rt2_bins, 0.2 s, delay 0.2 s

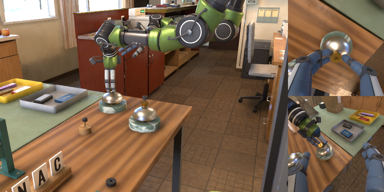R 590 -145 214, 61 58 -54, 65 -76 -7, 126, tips 0 -75 146, 12 74 147, -12 74 147. L 617 18 98, -1 1 -100, 23 -97 -1, 28, tips 0 23 145, 12 -22 146, -12 -23 147. Camera 216 1053 465, 23 -91 -35, -97 -24 0

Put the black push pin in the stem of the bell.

0 128 128 128 128 128 128 0 128 128 128 128 128 128 128 128 128 128 128 128 128 127 86 218 128 127 127 128 129 127 128 128 127
